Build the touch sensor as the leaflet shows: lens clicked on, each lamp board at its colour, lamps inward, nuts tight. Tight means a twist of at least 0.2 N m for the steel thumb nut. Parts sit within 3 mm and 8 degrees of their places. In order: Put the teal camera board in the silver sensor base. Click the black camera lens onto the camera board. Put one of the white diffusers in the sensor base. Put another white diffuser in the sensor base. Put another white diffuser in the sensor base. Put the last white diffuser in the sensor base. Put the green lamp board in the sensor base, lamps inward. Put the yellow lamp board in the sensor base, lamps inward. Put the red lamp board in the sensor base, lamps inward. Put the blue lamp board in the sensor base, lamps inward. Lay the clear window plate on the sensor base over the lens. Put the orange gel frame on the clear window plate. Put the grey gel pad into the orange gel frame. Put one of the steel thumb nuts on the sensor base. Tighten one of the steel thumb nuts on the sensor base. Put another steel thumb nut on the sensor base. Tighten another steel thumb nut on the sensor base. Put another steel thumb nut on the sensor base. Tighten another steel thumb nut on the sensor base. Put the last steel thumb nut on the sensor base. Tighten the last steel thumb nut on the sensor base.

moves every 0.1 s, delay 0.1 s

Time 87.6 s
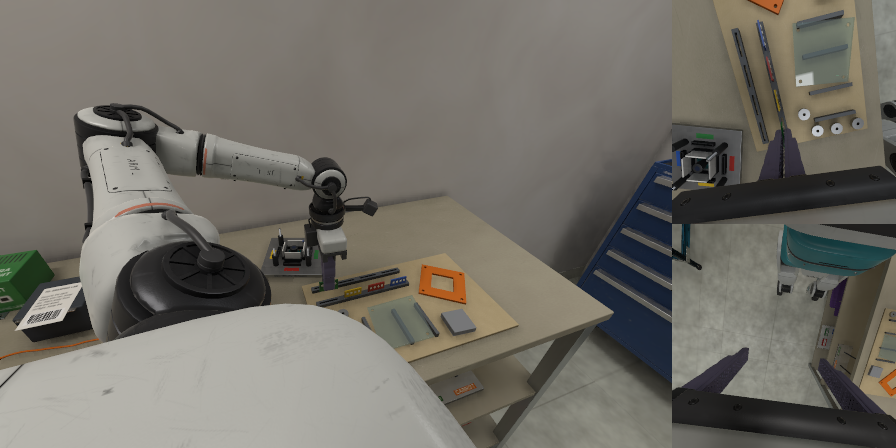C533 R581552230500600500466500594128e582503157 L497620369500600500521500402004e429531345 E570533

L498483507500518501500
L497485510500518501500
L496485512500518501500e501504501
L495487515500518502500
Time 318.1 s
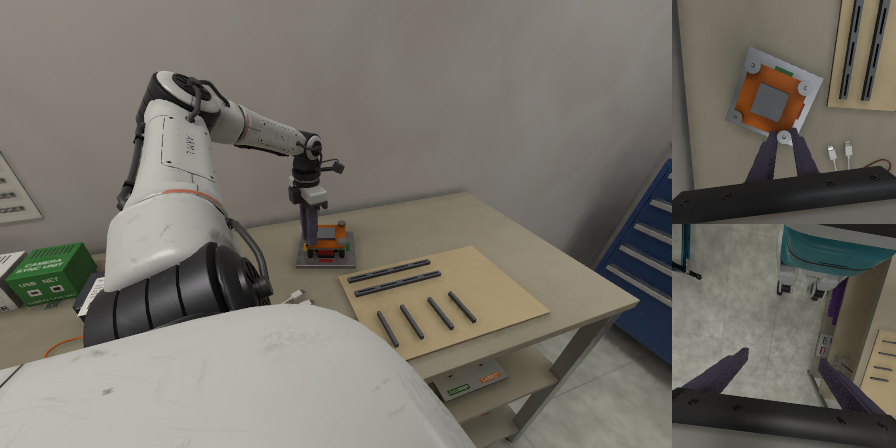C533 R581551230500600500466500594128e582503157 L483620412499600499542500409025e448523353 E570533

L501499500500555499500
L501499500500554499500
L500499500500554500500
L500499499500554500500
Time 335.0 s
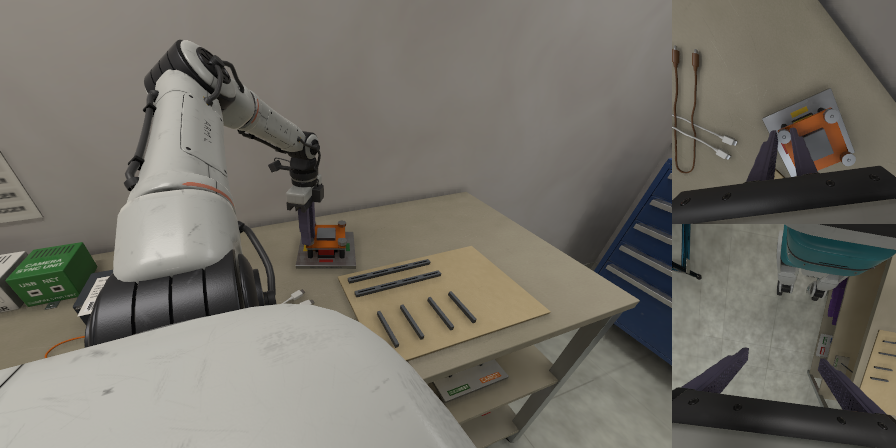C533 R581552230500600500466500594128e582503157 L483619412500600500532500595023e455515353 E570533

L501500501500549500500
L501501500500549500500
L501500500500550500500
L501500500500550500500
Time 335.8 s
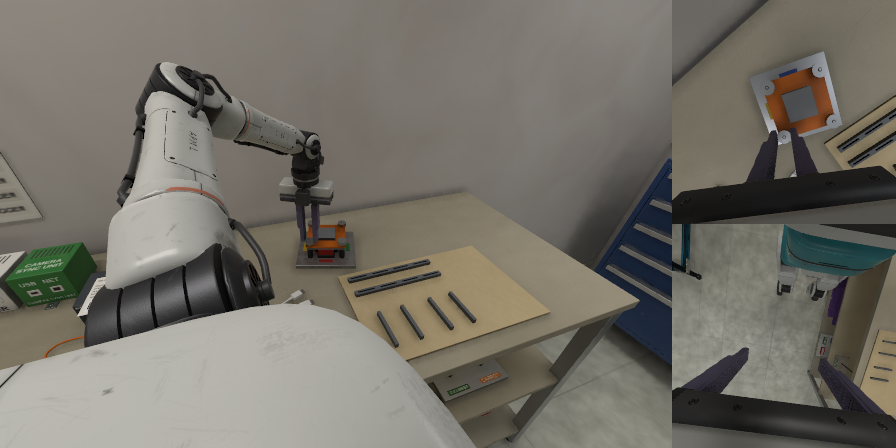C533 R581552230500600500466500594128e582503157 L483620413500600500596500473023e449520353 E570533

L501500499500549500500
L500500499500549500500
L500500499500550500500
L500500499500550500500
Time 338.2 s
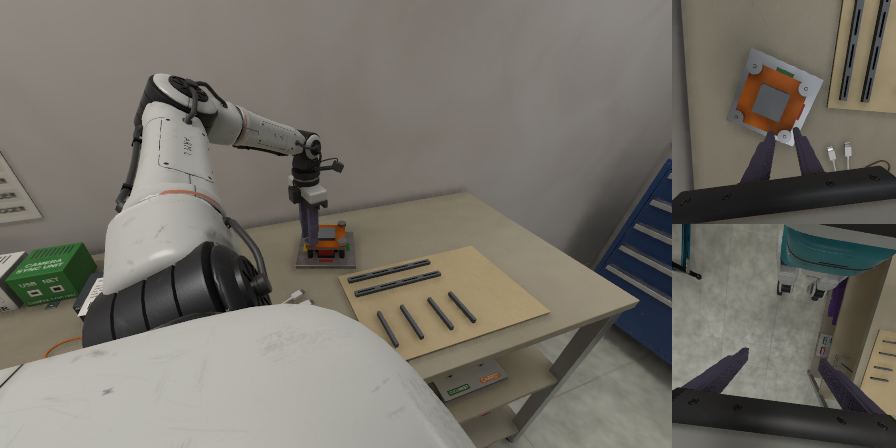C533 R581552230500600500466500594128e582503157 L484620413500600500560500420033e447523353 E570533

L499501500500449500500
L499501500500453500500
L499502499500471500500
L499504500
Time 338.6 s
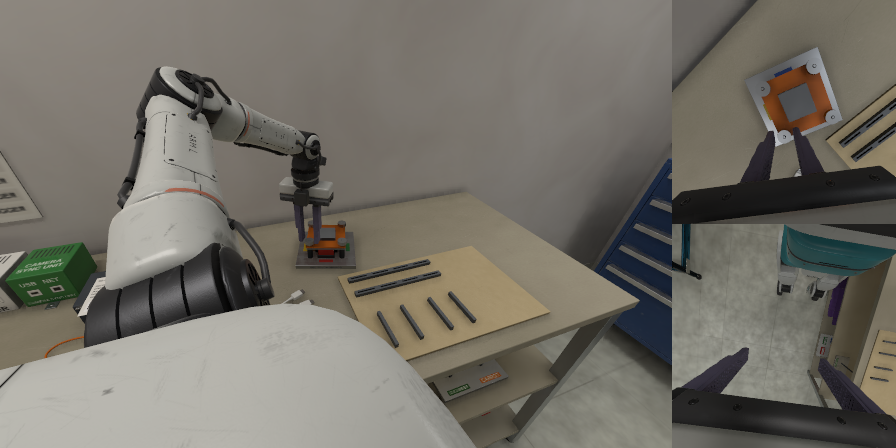C533 R581552230500600500466500594128e582503157 L483620413500600499598500479033e449522354 E570533

L500505500
L501504500500500500467
hold
L500500500500501500500
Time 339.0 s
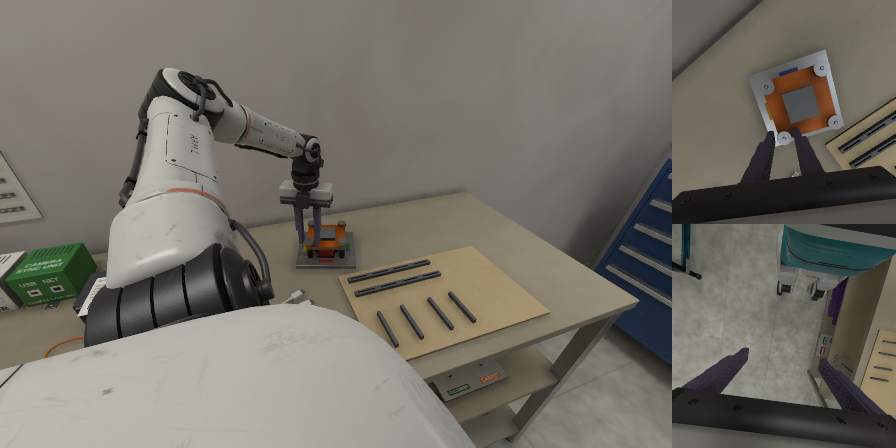C533 R581552230500600500466500594128e582503157 L483622412500600499598500483033e449522354 E570533

hold
hold
hold
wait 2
L501500500500518500500
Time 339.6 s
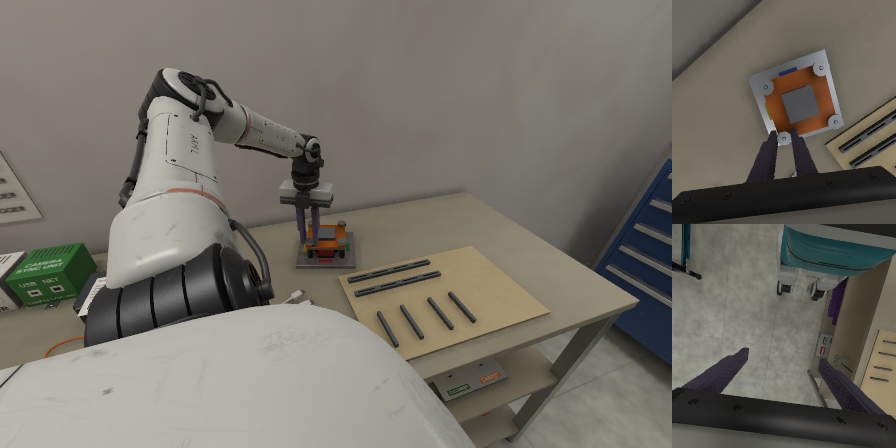C533 R581552230500600500466500594128e582503157 L483622413500600500598500482023e449522354 E570533

L501501500500535500500
L501500499500540500500
L501500499500538500500
L501500499500523500500
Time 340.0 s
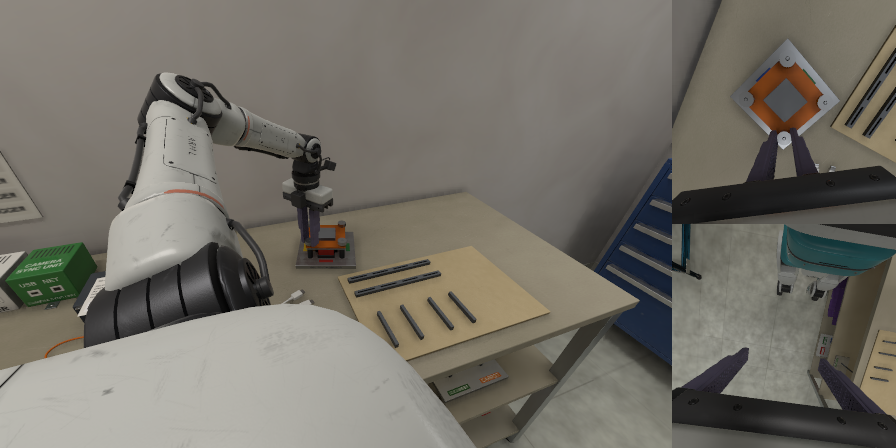C533 R581552230500600500466500594128e582503157 L483622412500600500578500437023e448523354 E570533

L500500499500508500500
hold
hold
L501500500500506500500
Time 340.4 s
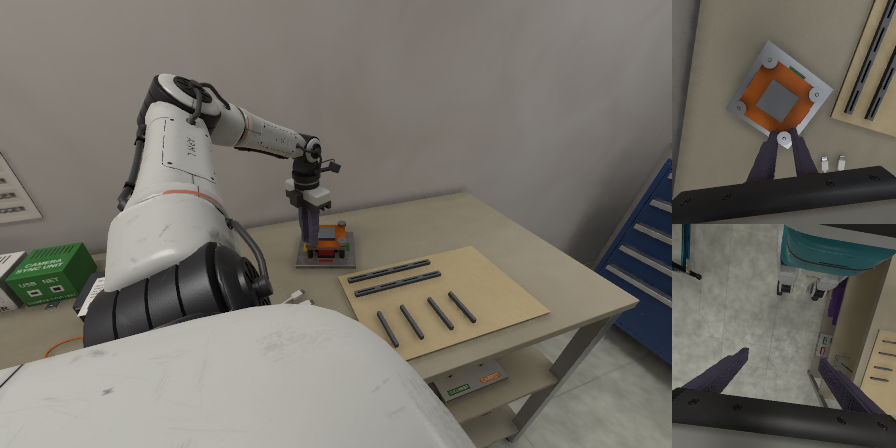C533 R581552230500600500466500594128e582503157 L483622412500600499568500427023e448524354 E570533

L501500500500512500500
L501500500500509500500
hold
hold
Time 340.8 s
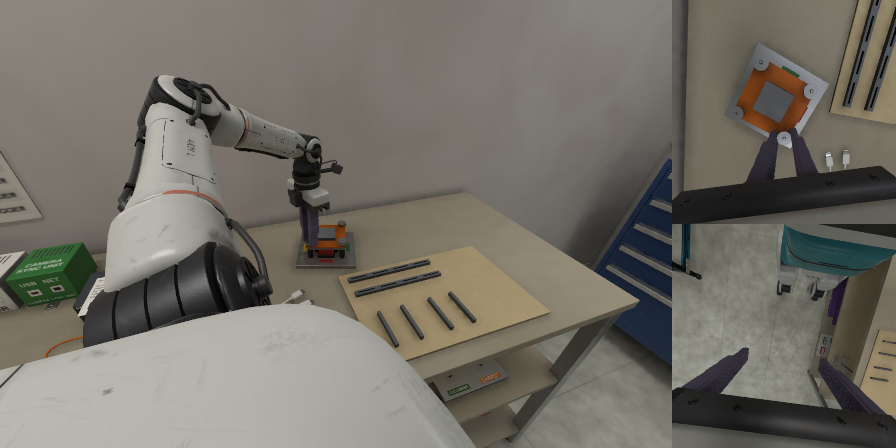C533 R581552230500600500466500594128e582503157 L484622412500600499560500420023e448524354 E570533

L501500500500507500500
L501500500500513500500
L501500500500510500500
hold
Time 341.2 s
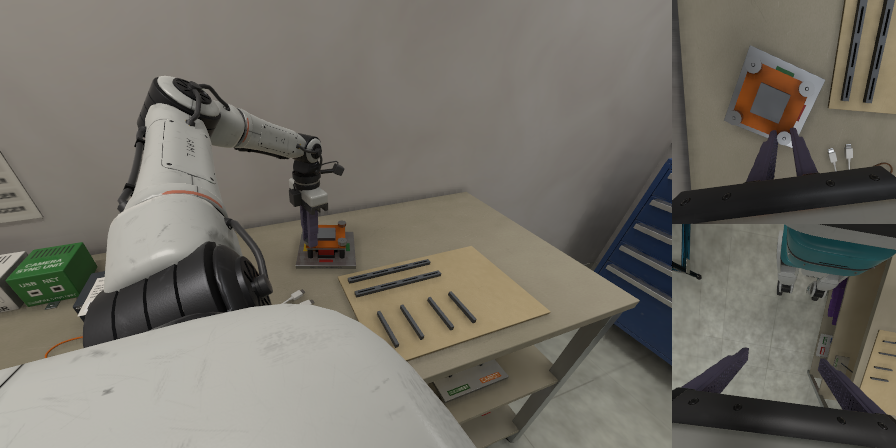C533 R581552230500600500466500594128e582503157 L484622412500600499551500414023e448524354 E570533

hold
L500500500500509500500
L500500500500515500500
L500500501500511500500
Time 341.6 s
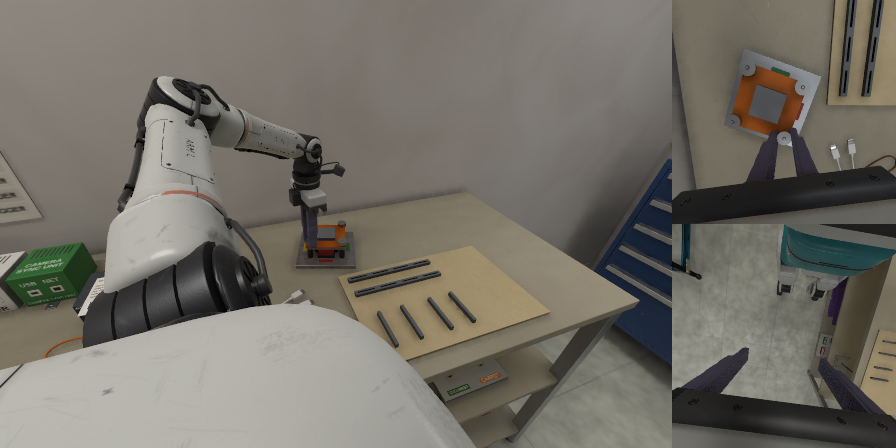C533 R581552230500600500466500594128e582503157 L484622412499600499543500410023e448524354 E570533

hold
hold
L500500501500501500515
L500500501500501500510
hold
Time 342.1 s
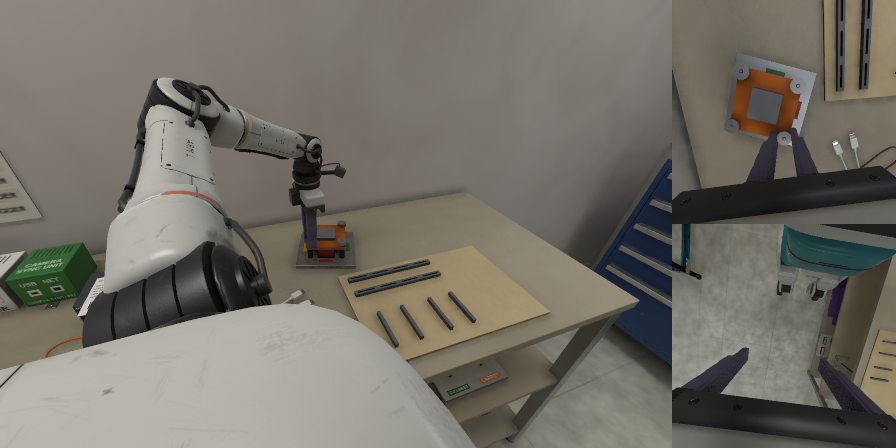C533 R581552230500600500466500594128e582503157 L484622412499600499537500407024e448525354 E570533

hold
hold
L501495499
L501488499
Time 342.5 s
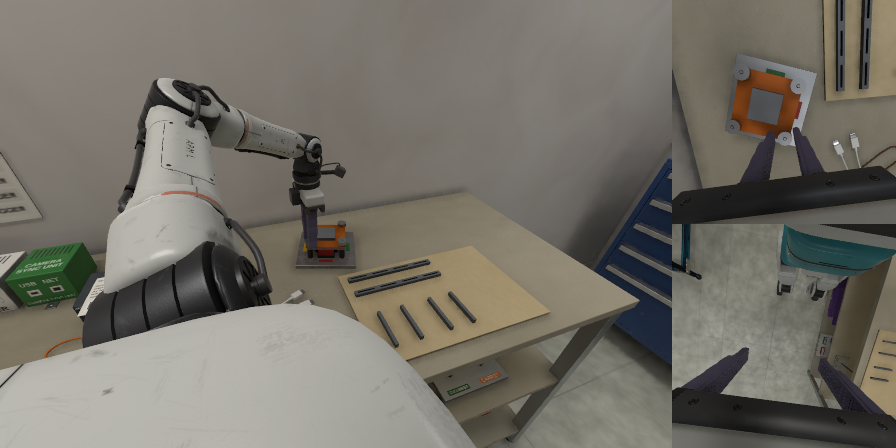C533 R581552230500600500466500594128e582503157 L484622413499600499537500407034e448525354 E570533

L501477498500496500500
L500467494500491500500
L499464483500488500500
L497467471500486500500
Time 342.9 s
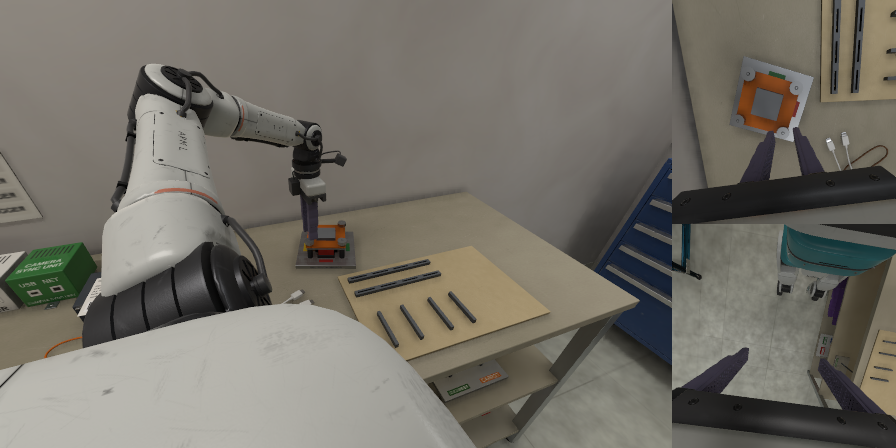C533 R581552230500600500466500594128e582503157 L484612411500600500543500410034e446519352 E570533

L497473464500485500500
L498479460500485500500
L499484462499486499500
L499487468499488499500
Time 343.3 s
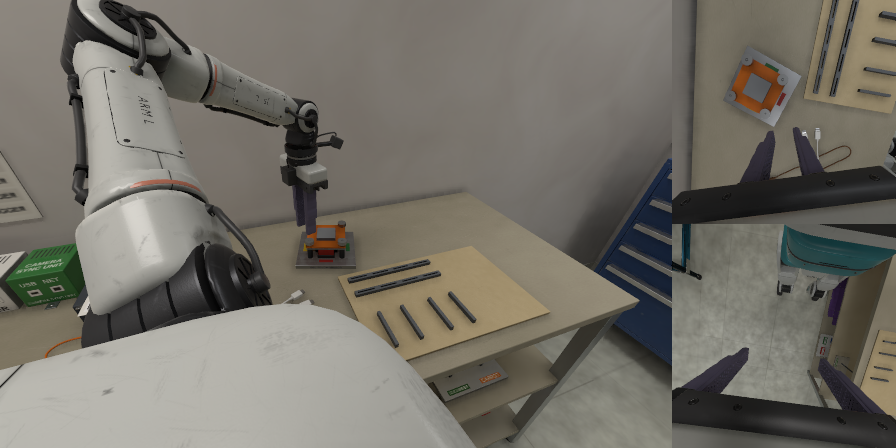C533 R581552230500600500466500594128e582503157 L483600396499600501562501421034e441503341 E570533

L499491476499491500500
L499494484499495500500
L500497493499498500500
L500499498
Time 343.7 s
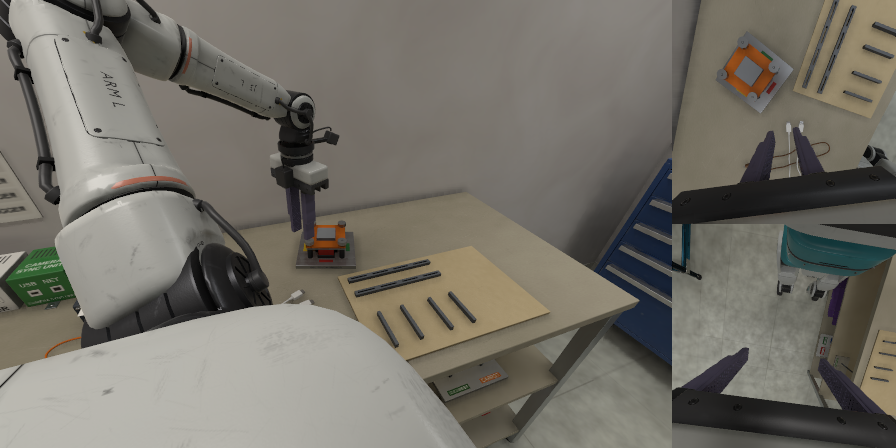C533 R581552230500600500466500594128e582503157 L482595385500600501572500431034e438496333 E570533

hold
hold
hold
hold
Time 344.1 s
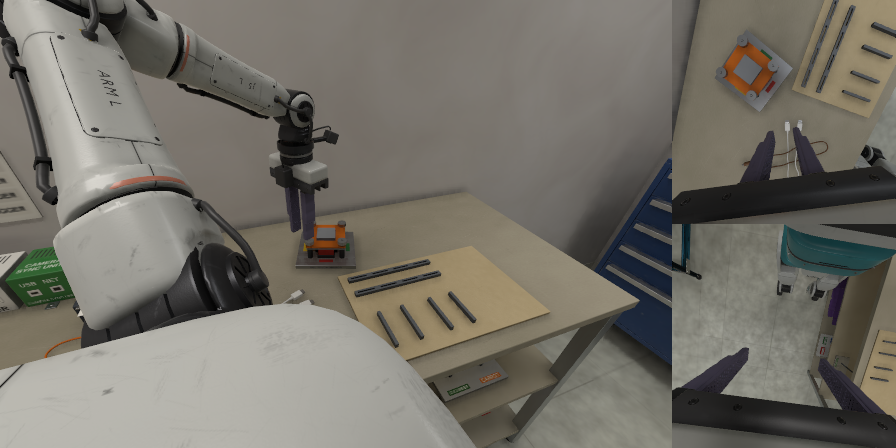C533 R581552230500600500466500594128e582503157 L482595385500600500572500431034e438496333 E570533

hold
hold
hold
hold
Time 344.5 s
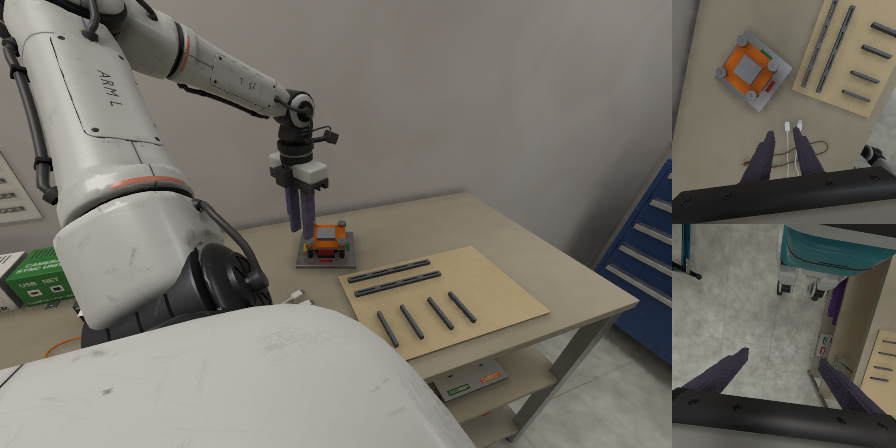C533 R581552230500600500466500594128e582503157 L482595385500600500572500431034e438496333 E570533

done
